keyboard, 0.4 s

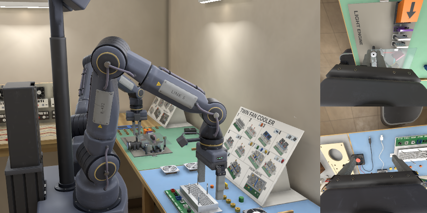R 143 444 949, 0 100 0, -30 0 95, 110. L -130 542 1835, 0 100 0, 98 0 18, 16. Base. Camera 605, 0 21 98, 100 0 0

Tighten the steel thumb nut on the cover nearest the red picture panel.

L> a1 r1 e19 z11
